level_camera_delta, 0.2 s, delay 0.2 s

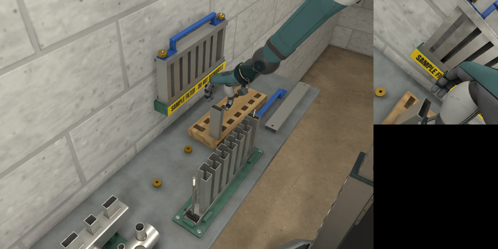R 107 647 822, -6 100 5, -78 -7 63, 50, tips 15 14 124, 21 79 126, 4 80 125. Base. Camera 844, 0 67 74, 100 0 0

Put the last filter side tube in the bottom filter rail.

R501500502500500500501t500500500i500500500m501501500 B499500500
